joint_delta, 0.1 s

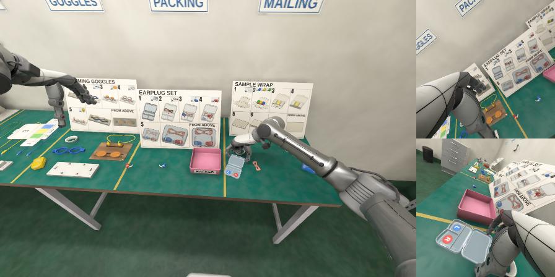R joints 45 38 -45 91 79 -66 -22, 648 -105 25, -13 6 -99, 35 94 1, 46, tips 11 7 133, 16 91 131, 7 47 72, -11 44 65. L joints 26 75 8 131 73 -99 44, 525 424 356, 0 0 -100, -100 0 0, 104, tips 9 10 133, 25 -112 135, 6 -113 135, -11 -113 131. Torso joints 673. Base. Head 3 43. Camera 138 7 627, 73 4 -68, 6 -100 0

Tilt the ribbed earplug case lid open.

R494511491536470512463485t500507500i500494500m500500499r500500499 B500500500
